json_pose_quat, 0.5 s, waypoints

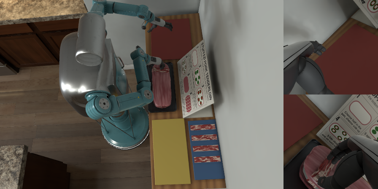R 341 149 953, 0 0 -100, 100 -8 0, 45, tips 15 17 124, 21 77 125, 4 77 125. L 405 412 983, 0 0 -100, -100 7 0, 96, tips 15 33 110, 21 -125 110, 4 -127 111. Base. Camera 288 -636 2367, -4 39 -92, 99 -11 -9
{"right": {"position": [0.341, 0.149, 0.953], "rotation": [0.000, -0.735, -0.678, -0.002], "gripper": 0.045, "thumb": [0.015, 0.017, 0.124], "index": [0.021, 0.077, 0.125], "middle": [0.004, 0.077, 0.125]}, "left": {"position": [0.405, 0.412, 0.983], "rotation": [0.002, -0.681, 0.733, 0.001], "gripper": 0.096, "thumb": [0.015, 0.033, 0.110], "index": [0.021, -0.125, 0.110], "middle": [0.004, -0.127, 0.111]}, "base": [0.000, 0.000, 0.000]}

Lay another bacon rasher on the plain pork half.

{"right": {"position": [0.372, 0.061, 0.974], "gripper": 0.046, "middle": [0.004, 0.078, 0.125]}, "left": {"position": [0.405, 0.411, 0.983], "index": [0.022, -0.125, 0.111], "middle": [0.004, -0.126, 0.111]}}
